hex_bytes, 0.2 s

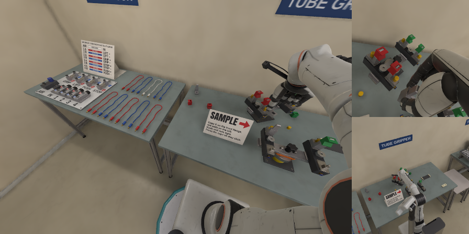R 491 412 431, -1 100 3, 87 -1 49, 11, tips 21 44 176, 22 89 178, 9 64 89, -14 60 80, -31 59 72. Base. Camera 643, 0 76 65, 100 0 0

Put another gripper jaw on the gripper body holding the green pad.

5758247848007FEA18FFF800800800800800800800800800800800800800800800800800800
